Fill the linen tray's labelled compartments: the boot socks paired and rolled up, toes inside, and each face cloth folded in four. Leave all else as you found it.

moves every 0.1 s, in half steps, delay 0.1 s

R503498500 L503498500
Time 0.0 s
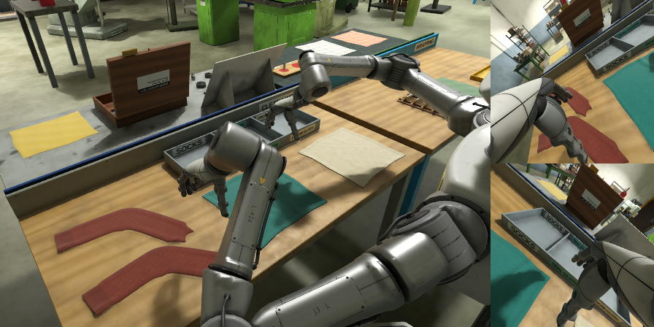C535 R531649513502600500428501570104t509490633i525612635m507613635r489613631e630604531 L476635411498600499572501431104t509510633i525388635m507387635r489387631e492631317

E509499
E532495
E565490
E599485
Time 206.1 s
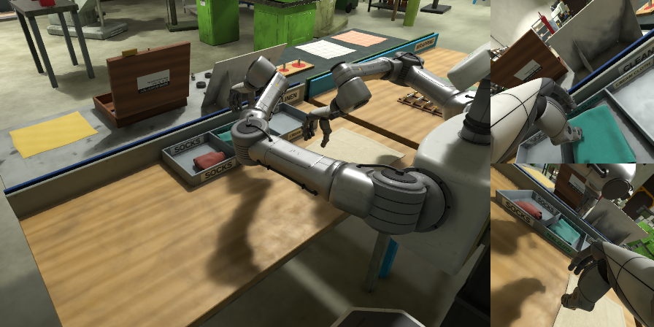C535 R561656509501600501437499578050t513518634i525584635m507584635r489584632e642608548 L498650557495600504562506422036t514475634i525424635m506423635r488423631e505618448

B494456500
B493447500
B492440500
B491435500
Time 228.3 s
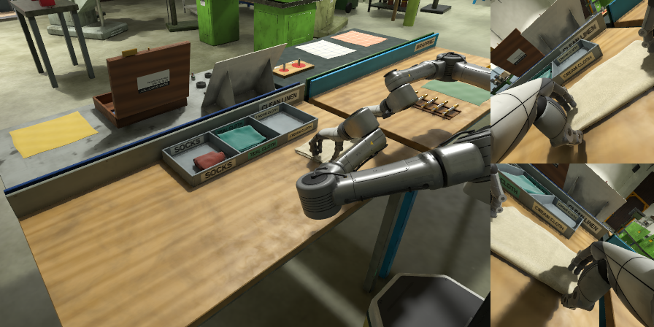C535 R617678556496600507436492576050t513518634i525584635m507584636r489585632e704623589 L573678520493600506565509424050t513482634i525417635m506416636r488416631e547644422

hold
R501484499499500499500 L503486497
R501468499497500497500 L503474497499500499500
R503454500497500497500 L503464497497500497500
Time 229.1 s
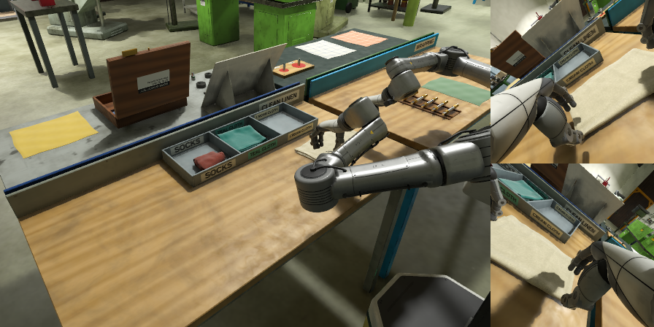C535 R618666556499600503436497577050t513518634i525584635m507584636r489585632e705617589 L573669520495600504563506423050t513482634i525417635m506416636r488416631e545639423

R542452513499500499500e539472510 L500466506497516497500
R550450518499500499500 L495462510499516499500
R557458523 L497466508499516499500
R560464526497500497500 L497472508497516497500
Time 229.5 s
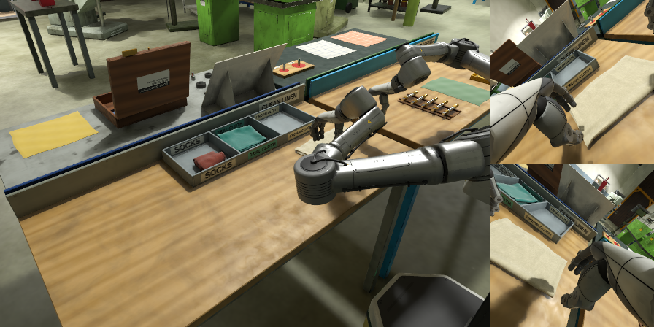C535 R627656559500600503436498577050t513518634i525584635m507584636r489585632e713610591 L573662521497600502554503416050t513482634i525417635m506416636r488416631e544632423

R559470527 L495476510497514497500
R554478526 L494484508499512499500
R548484521 L496488507500510500500
R531490512 L497494503
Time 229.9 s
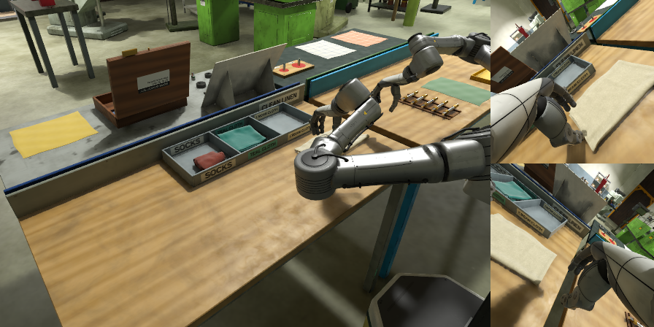C535 R638651565500600502436499577050t513518634i525584635m507584636r489585632e727605592 L572658523498600501546501411050t513482634i525417635m506416636r488416631e543628422

hold
hold
R499498499
hold
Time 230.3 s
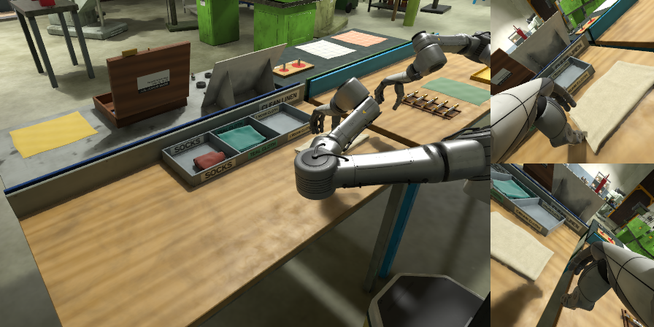C535 R641650566501600502436499577050t513518634i525584635m507584636r489585632e732604592 L571657523498600501544501410050t513482634i525417635m506416636r488416631e543627422

hold
hold
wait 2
L504500504500508500500t500502500i500497501m500497500r500497500
L507500513500514500500t500503500
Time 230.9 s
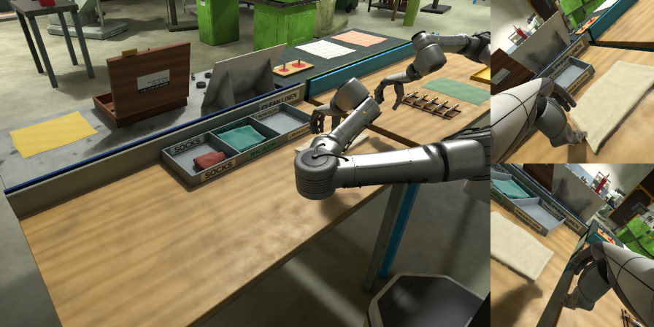C535 R641650566501600502436499577050t513518634i525584635m507584636r489585632e732604592 L571657523498600501544501410050t513482634i525416635m506416636r488416631e543627422

L508498520500520500500i500498500
L509498521500522500500
L509498521500526500500
L511500523501528499500
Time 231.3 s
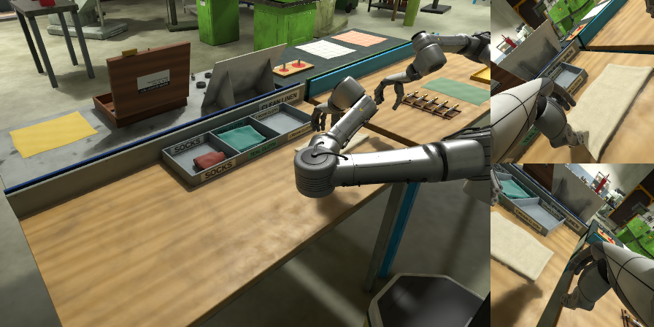C535 R641650566501600502436499577050t513518634i525584635m507584636r489585632e732604592 L573658528498600500530501405055t513485634i525414635m506413636r488413631e543627424

L511500526503530500500
L513502526503532500500
L513504526501534501500
L513504526501536499500
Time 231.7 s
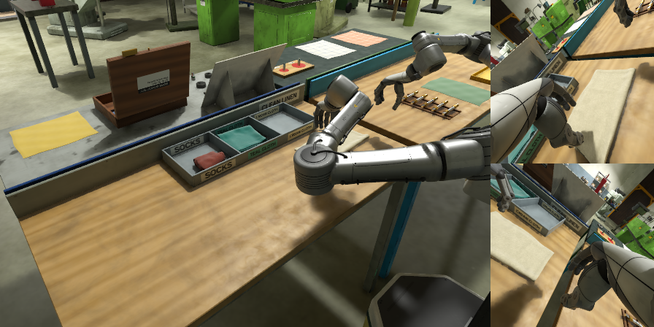C535 R641650566501600502436499577050t513518634i525584635m507584636r489585632e732604592 L575658533498600501508502400055t513485634i525414635m506413636r488413631e543627427

L513504526501536499500
L513504526503536500500
L515506524501538501500
L516506523500538500500
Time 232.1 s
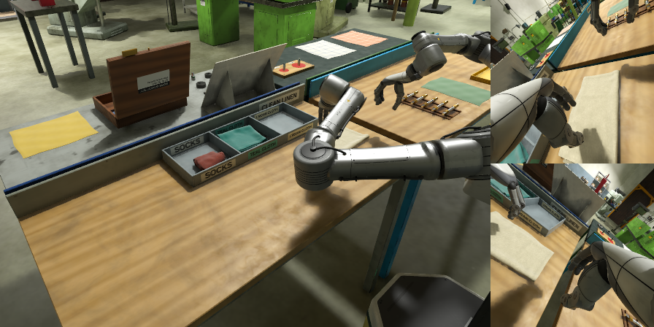C535 R641650566501600502436499577050t513518634i525584635m507584636r489585632e732604592 L578660539499600502482502402055t513485634i525414635m506413636r488413631e543627431

L518504522501538499500
L516506517501538499500e503496527
L518510516501536499500e505500528
L515512516500532500500e506504530
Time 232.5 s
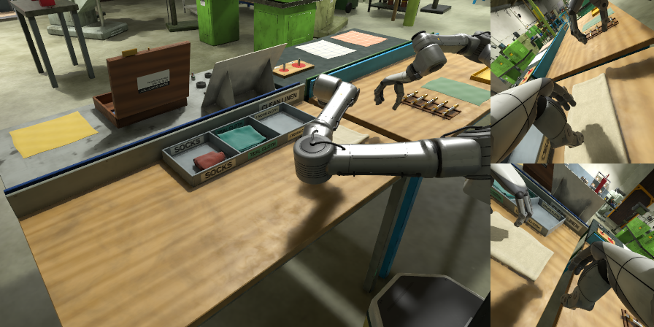C535 R641650566501600502436499577050t513518634i525584635m507584636r489585632e732604592 L581661544500600503456502410055t513485634i525414635m506413636r488413631e544626436

L515520513500528500500e508512529
L515526510500526500500e508514526
L514532509500524500500
L513532507500522500500
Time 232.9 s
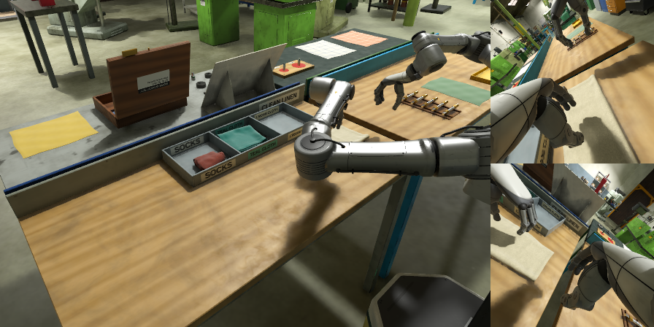C535 R641650566501600502436499577050t513518634i525584635m507584636r489585632e732604592 L584666547501600503438503421055t513485634i525414635m506413636r488413631e545628442

L511534506500520500500
L511532506501520501500
L510528505501518501500
L508522503500514500500
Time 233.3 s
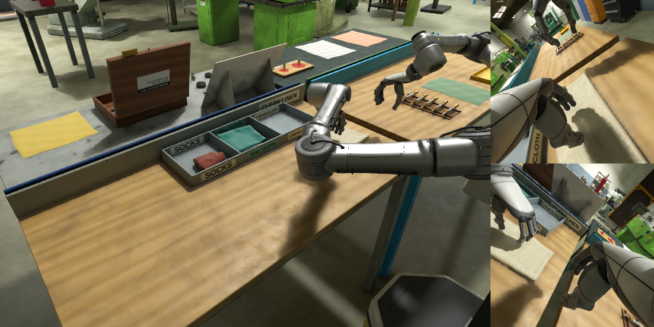C535 R641650566501600502436499577050t513518634i525584635m507584636r489585632e732604592 L586673548501600503427502431055t513485634i525414635m506413636r488413631e547632446

L506512500
L501504499500502500500
hold
hold
hold
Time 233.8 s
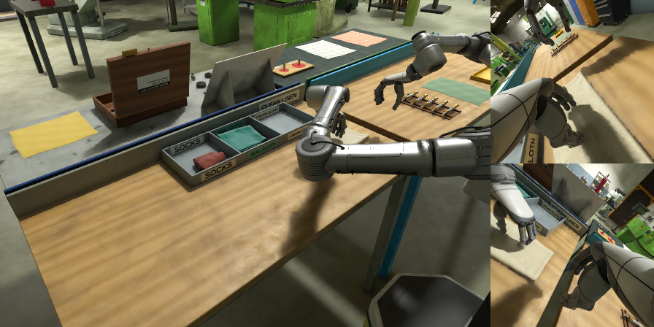C535 R641650566501600502436499577050t513518634i525584635m507584636r489585632e732604592 L587676549501600503424502435055t513485634i525414635m506413636r488413631e548633448

L501498499
hold
L500498500
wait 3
L500500497
L500504497
L501508499
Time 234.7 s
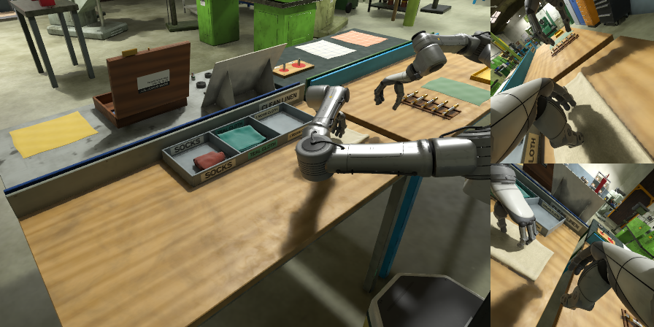C535 R641650566501600502436499577050t513518634i525584635m507584636r489585632e732604592 L587676549501600503424502435055t513485634i525414635m506413636r488413631e548633448

L503510500
L501512499
L502512496
L502512496
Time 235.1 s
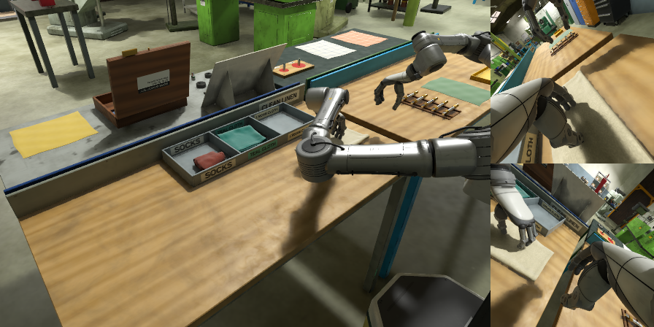C535 R641650566501600502436499577050t513518634i525584635m507584636r489585632e732604592 L587678549501600503424502435055t513485634i525414635m506413636r488413631e549635448

L501510499
L501508499
L500506497
L500506497i500499500
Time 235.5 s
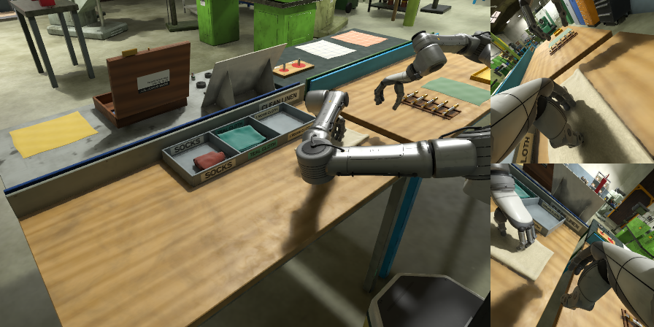C535 R641650566501600502436499577050t513518634i525584635m507584636r489585632e732604592 L587680549501600503424503435055t513485634i525414635m506414635r488413631e549636448

Lt500500499
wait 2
Lt500498500i500501500m500502500r500502500
Lt501495501i500505500m500505500r500505500
hold
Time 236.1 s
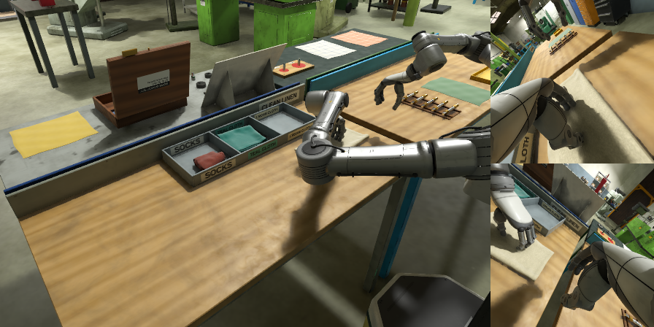C535 R641650566501600502436499577050t513518634i525584635m507584636r489585632e732604592 L587681549501600503424503435055t513485633i525414635m506414635r488414631e549636448

Li500505500m500505500r500505500
Lt501495500i500505500m500505500r500505500
Li500505500m500505500r500505500
Lt501495500i500505500m500505500r500505500
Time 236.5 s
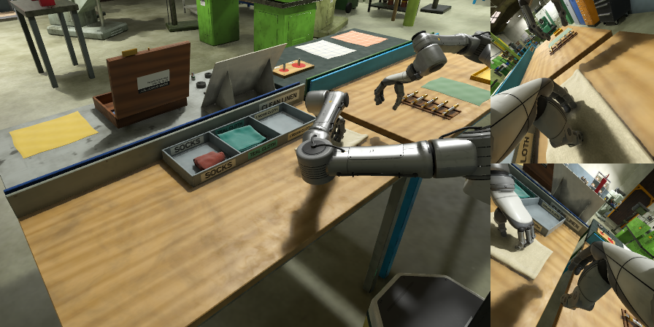C535 R641650566501600502436499577050t513518634i525584635m507584636r489585632e732604592 L587681549501600503424502435047t513483634i525420635m506420635r488421631e549636448

Lt501495500i500505500m500505500r500505500
Lt501494500i500505500m500505500r500505500
Lt501494500i500505500m500505500r500505500
Lt501494500i500505500m500505500r500505500
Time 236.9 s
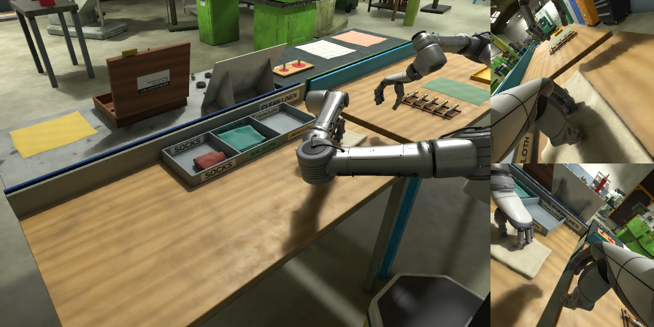C535 R641650566501600502436499577050t513518634i525584635m507584636r489585632e732604592 L587681549501600503424502435038t514480634i525425635m506426635r488427631e549636448

Lt501494500i500505500m500505500r500505500
Lt501493500i500505500m500505500r500505500
Lt501493500i500506500m500505500r500505500
Lt501492500i500506500m500505500r500505500
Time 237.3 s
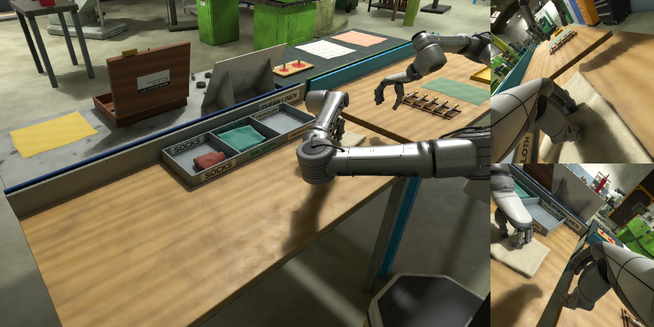C535 R641650566501600502436499577050t513518634i525584635m507584636r489585632e732604592 L587681549501600503424502435028t514475635i525431636m506431635r488433632e549636448

Lt501492500i500506500m500505500r500506500
Lt501492499i500506499m500505500r500506500
Lt501492499i500506499m500505500r500506500
Lt501492499i500506500m500505500r500506500
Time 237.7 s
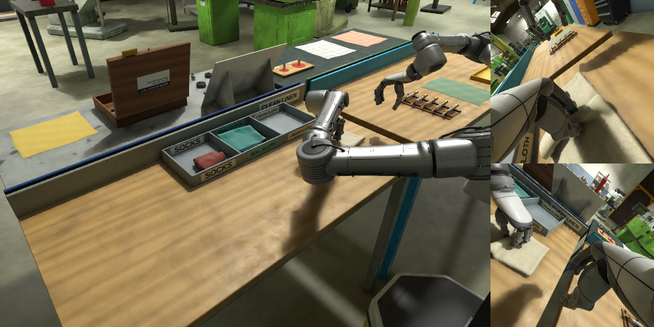C535 R641650566501600502436499577050t513518634i525584635m507584636r489585632e732604592 L587681549501600503424502435015t515469635i525438635m506437635r488440632e549636448

Lm500505500r500506500
Lt500498500i500505500m500505500r500506499
Li500507499m500506499
Lm500506499
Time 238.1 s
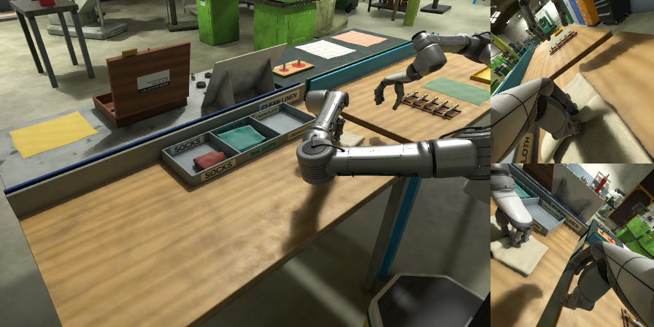C535 R641650566501600502436499577050t513518634i525584635m507584636r489585632e732604592 L587680549501600503424503435009t515468635i525442636m507442636r488447632e549636448

Li499506498m500506499
L499504496t501491498i499504499m500502499
Lt502481495i497508497m499504497
L497502497t503472491i496513495m499507496
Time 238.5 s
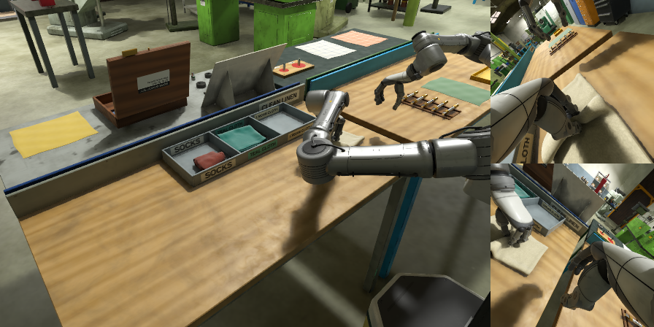C535 R641650566501600502436499577050t513518634i525584635m507584636r489585632e732604592 L587680549501600503424502435007t515468635i526445636m507444636r488448631e549636448

Lt504468488i496515493m499509495
L500500497t504469489i496516493
L500500497t504470489
Lt504470489
Lt504470489
Lt504470489
Lt504470488
Lt504470488
L501500499t504470489m499510496
L501496499t504470489
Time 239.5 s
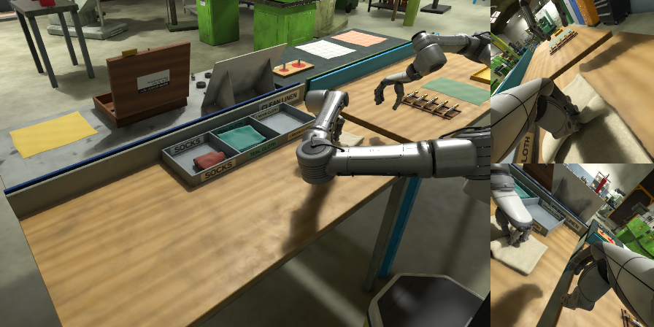C535 R641650566501600502436499577050t513518634i525584635m507584636r489585632e732604592 L587680549501600503424502435004t516465635i526446636m506443636r488448631e549636448

L500490497t504470488
L500484497t504469488m500510495
L501480499t504469488
L501478499t504469488
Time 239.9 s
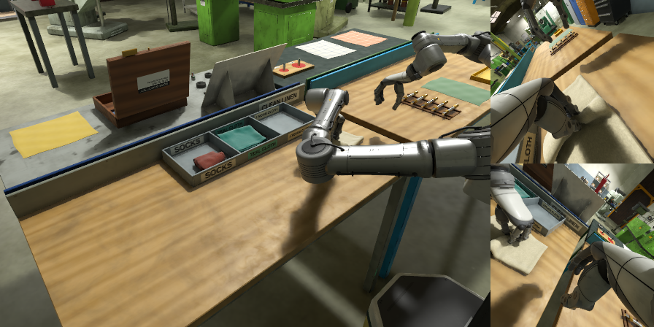C535 R641650566501600501436499577050t513518634i525584635m507584636r489585632e732604592 L587678549501600503424502435004t516465635i526446636m506444636r488448631e548635448

L501476499t504469488
L500474497t504469488
L500474497t504469488
L500472497t504469488
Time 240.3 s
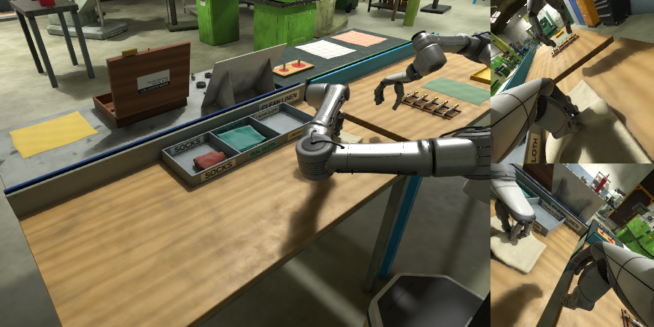C535 R641650566501600502436499577050t513518634i525584635m507584636r489585632e732604592 L587674549501600503424502435004t516465635i526446636m506444636r488448631e548633448

L501470499t504469488
L501470499t504469488
L501468499t504469488
L500466500t504469488
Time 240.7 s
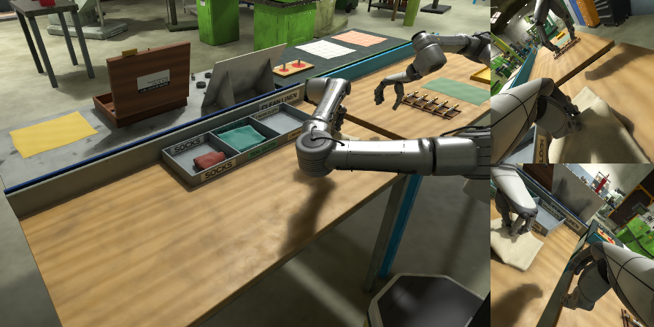C535 R641650566501600502436499577050t513518634i525584635m507584636r489585632e732604592 L587668549501600503424503435004t516465635i526446636m506444636r488449631e548630448

L500464500t504469488
L500464497t504469488
L500464497t504469488e498480504
L500466497t504469488e498478504
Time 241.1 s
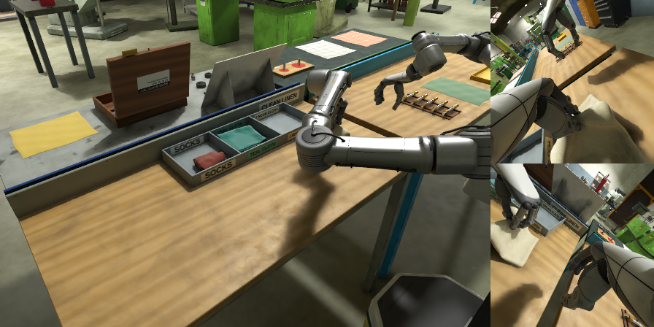C535 R641650566501600502436499577050t513518634i525584635m507584636r489585632e732604592 L587661549501600503424503435004t516465635i526446636m506444636r488449631e547627449

L500466497t504469488e500482506
L501468499t504469488e500482506
L503468500t504469488
L503470500t504469488
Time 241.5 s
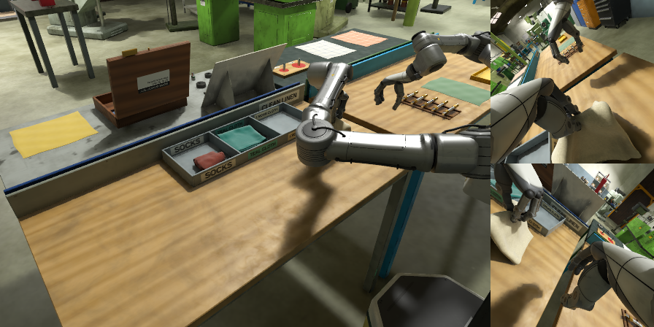C535 R641650566501600502436499577050t513518634i525584635m507584636r489585632e732604592 L586654549501600503424503435004t516465635i526446636m506444636r488449631e547622449

L503470497t504469488
L502472496t504469488i495516493
L502474496t504469488
L500476497t504469488i496517492
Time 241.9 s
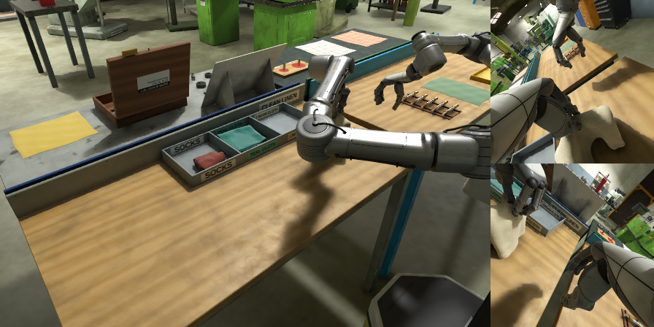C535 R641650566501600502436499577050t513518634i525584635m507584636r489585632e732604592 L587649549501600503424502435004t516465635i523445636m506444636r488449631e547619450

L501478499t504469488i499519492
L501480499t504469488
L501480499t504470488i496518492
L501484499t504469488
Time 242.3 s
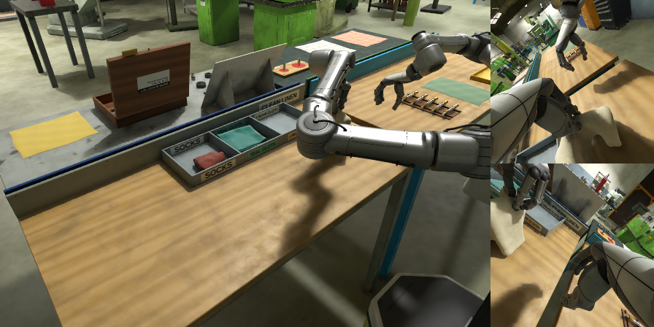C535 R641650566501600502436499577050t513518634i525584635m507584636r489585632e732604592 L587645549501600503424503435003t516465635i526446636m506444636r488449631e547617451

Lt504469488
Lt504470488i498518492
Lt504470488
Lt504470488
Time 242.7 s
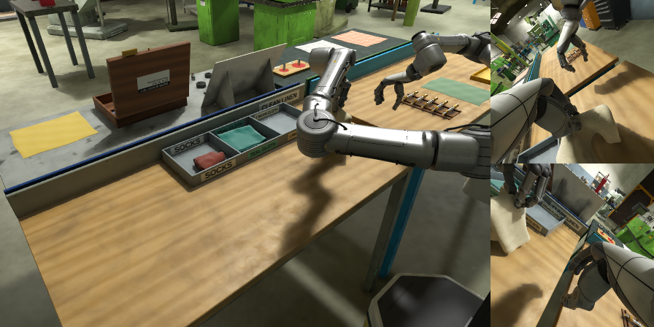C535 R641650566501600502436499577050t513518634i525584635m507584636r489585632e732604592 L587643549501600503424502435003t516465635i525445636m506444636r488449631e547616451

L502498496t504470488
Lt504469488i494516493
Lt504469488
Lt504469488
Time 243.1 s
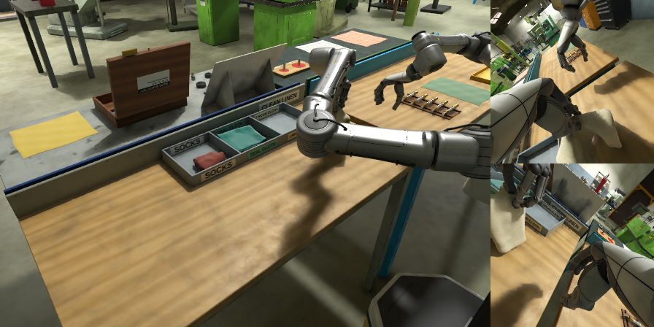C535 R641650566501600502436499577050t513518634i525584635m507584636r489585632e732604592 L587643549501600503424502435003t516465635i526446636m506444636r488449631e547616451

Lt504469488m500510495
L501498499t504469488
Lt504469488
Lt504469488
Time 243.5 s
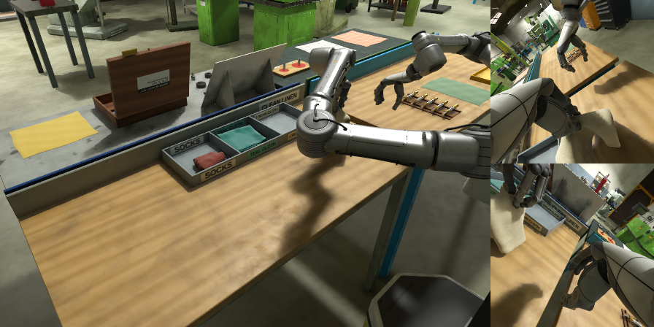C535 R641650566501600502436499577050t513518634i525584635m507584636r489585632e732604592 L587643549501600503424503435003t516465635i525446636m507444636r488449631e547616451

Lt504469488
Lt504469488
Lt504469488
Lt504469488
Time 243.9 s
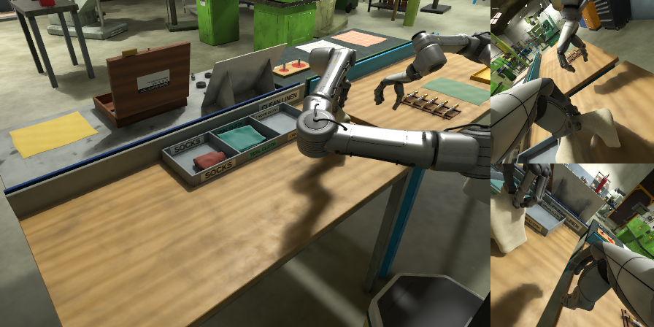C535 R641650566501600502436499577050t513518634i525584635m507584636r489585632e732604592 L587643549501600503424503435003t516465635i525446636m507444636r488449631e547616451

Lt504469488
Lt504469488
Lt504469488
Lt504469488
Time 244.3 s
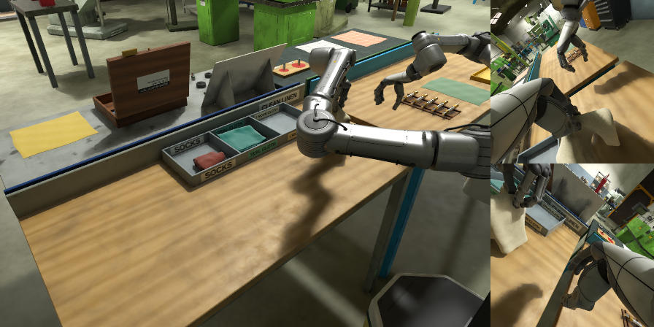C535 R641650566501600502436499577050t513518634i525584635m507584636r489585632e732604592 L587643549501600503424503435003t516465635i525446636m507444636r488449631e547616451

Lt504469488
Lt504469488
Lt504469488
Lt504469488
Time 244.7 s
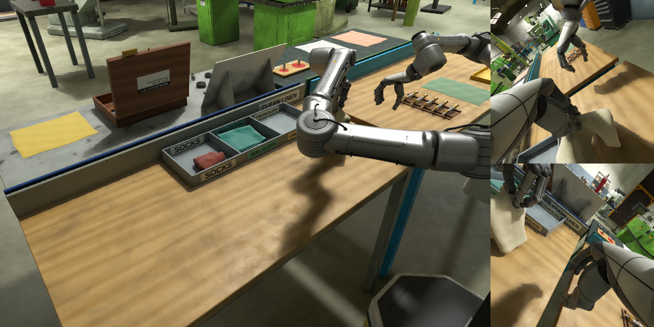C535 R641650566501600502436499577050t513518634i525584635m507584636r489585632e732604592 L587643549501600503424503435003t516465635i525446636m507444636r488449631e547616451

Lt504469488
Lt504469488
Lt504469488
Lt504469488
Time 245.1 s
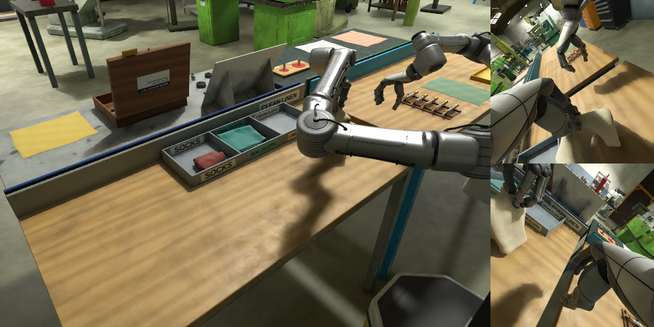C535 R641650566501600502436499577050t513518634i525584635m507584636r489585632e732604592 L587643549501600503424503435003t516465635i525446636m507444636r488449631e547616451

Lt504469488
Lt504469488
Lt504469488
Lt504469488
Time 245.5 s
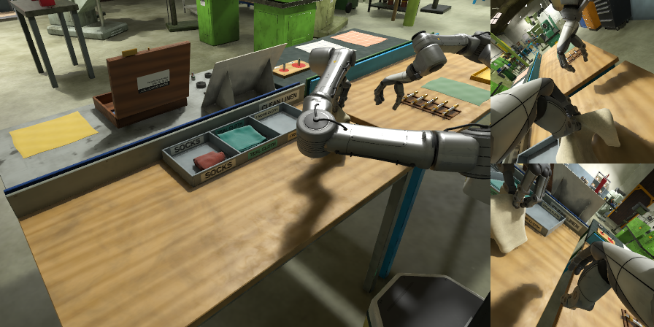C535 R641650566501600502436499577050t513518634i525584635m507584636r489585632e732604592 L587643549501600503424503435003t516465635i525446636m507444636r488449631e547616451

Lt504469488
Lt504469488
Lt504469488
Lt504469488
Lt504469488
Lt504469488
Lt504469488
L499498499500496500500t504469488
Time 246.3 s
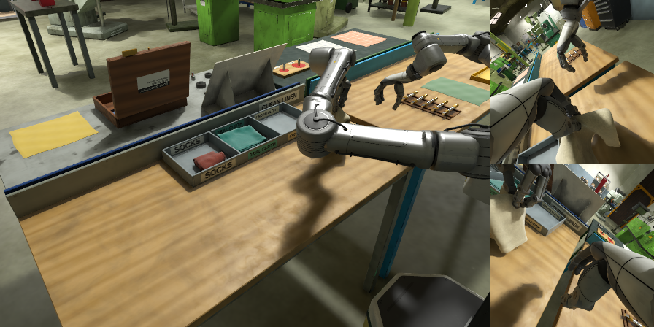C535 R641650566501600502436499577050t513518634i525584635m507584636r489585632e732604592 L587643549501600503424503435003t516465635i525446636m507444636r488449631e547616451

L496498498500490500500t504469488
L496498498500486500500t504469488
L496498498499484501500t504469488
L494500500499484501500t504469488
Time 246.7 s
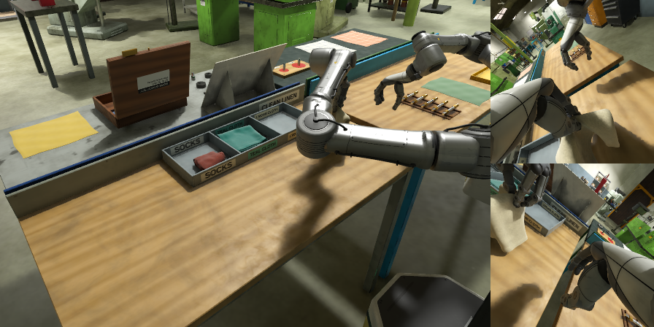C535 R641650566501600502436499577050t513518634i525584635m507584636r489585632e732604592 L586643549501600503429502430003t516465635i525446636m507444636r488449631e546616450

L494498500499482501500t504469488
L494498500500480500500t504469488
L493498498499480501500t504469488
L492498500499478501500t504469488
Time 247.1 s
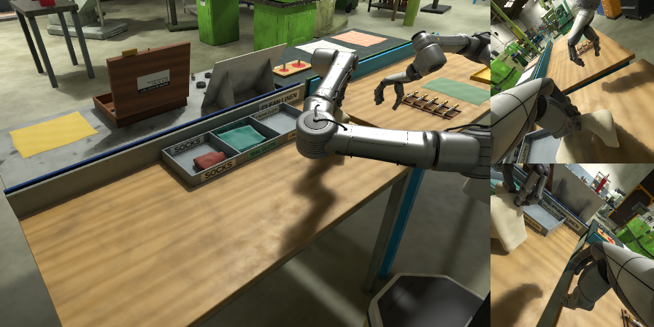C535 R641650566501600501436499577050t513518634i525584635m507584636r489585632e732604592 L584643550500600502439501421003t516465635i525446636m507444636r488449631e546615448

L493498501499478501500t504469488
L493498501499476501500t504469488
L492498500499476501500t504469488
L490498501499474501500t504469488
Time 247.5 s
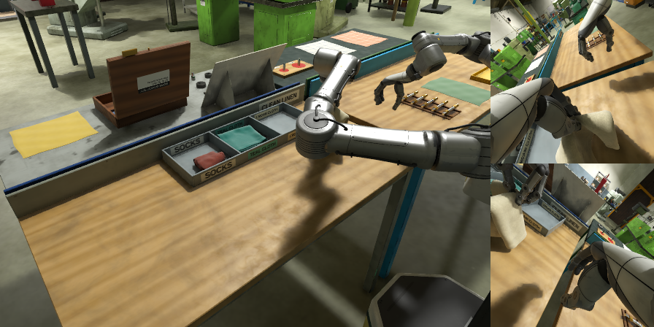C535 R641650566501600502436499577050t513518634i525584635m507584636r489585632e732604592 L582644550499600500453500412003t516465635i525446636m507444636r488449631e545614447

L490498501499474501500t504469488
L490498501499472501500t504469488
L490498501499472501500t504469488
L490498501499472501500t504469488
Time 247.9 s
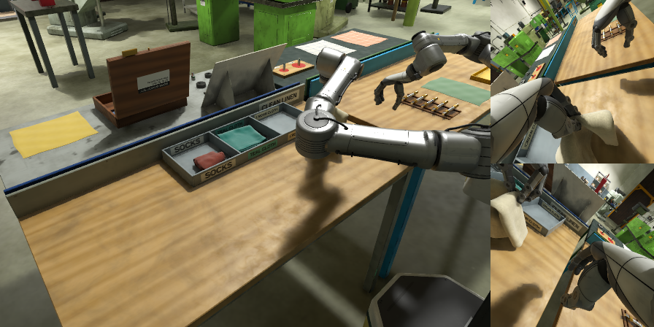C535 R641650566501600502436499577050t513518634i525584635m507584636r489585632e732604592 L580644551499600498470498405003t516465635i525446636m507444636r488449631e545613446

L489498503499472501500t504469488e501492504
L489498503499470501500t504469488
L490498504499468501500t504469488
L491500503499470501500t504469488
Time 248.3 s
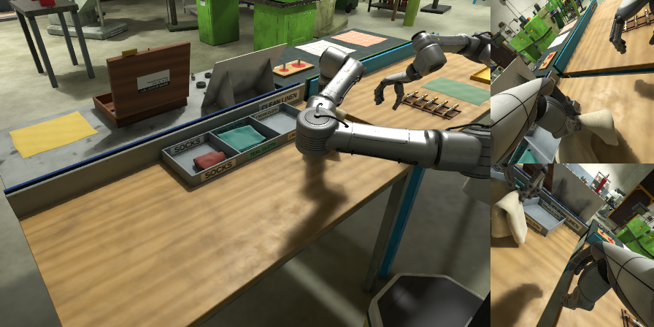C535 R641650566501600502436499577050t513518634i525584635m507584636r489585632e732604592 L577643551499600497490497401003t516465635i525446636m507444636r488449631e545612446

L490500504497470500500t504469488
L489498503497472500500t504469489
L489498503497472500500t504469489
L489500503494472500500t504469488
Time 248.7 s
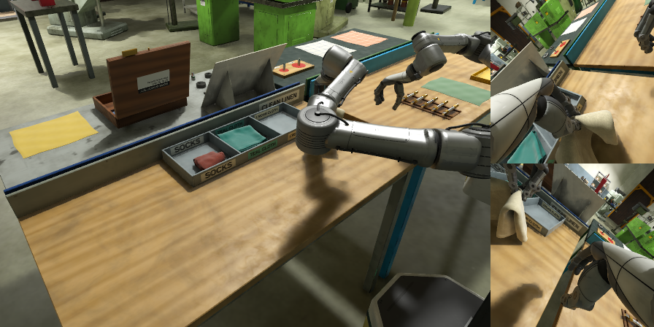C535 R641650566501600502436499577050t513518634i525584635m507584636r489585632e732604592 L575644552500600495511495401003t516464635i525446636m507444636r488449631e546611448

L487500504496472498500t504469488m499511495
L487502504496472498500t504469488
L487504504497472500500t504469488
L489504505497472500500t504469488
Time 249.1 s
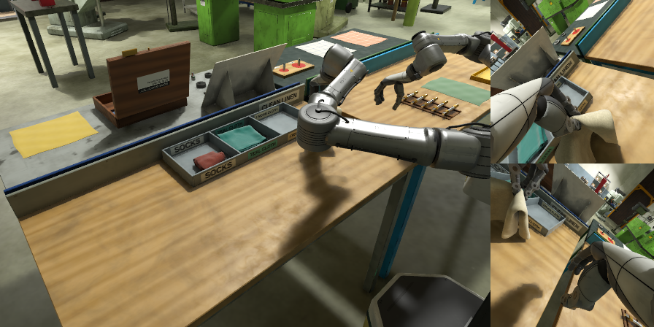C535 R641650566501600502436499577050t513518634i525584635m507584636r489585632e732604592 L572644553503600492531491405003t516464635i525446636m507444637r488449631e547611451

L490502507497472500500t504469488i495517492
L490504507496472498500t504469488
L489506505494472500500t504469488
L487506507496472498500t504469488i493516493m498512494
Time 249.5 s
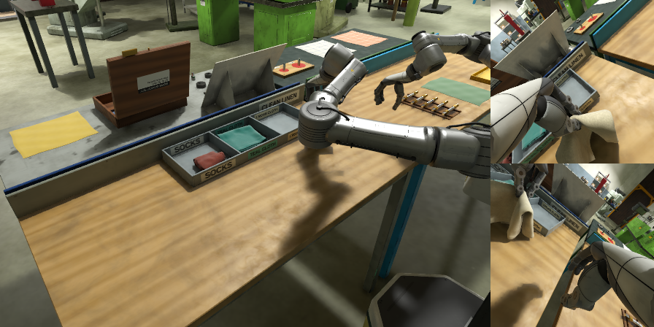C535 R641650566501600502436499577050t513518634i525584635m507584636r489585632e732604592 L570646555506599490549488413003t516464635i527446636m507443637r488449631e548611454

L488504508496472498500t504469488i493516493
L488506508497476500500t504469488e509492521
L490506510497482500500t504469488i492514494e509494521
L490508510497490500500t504469488
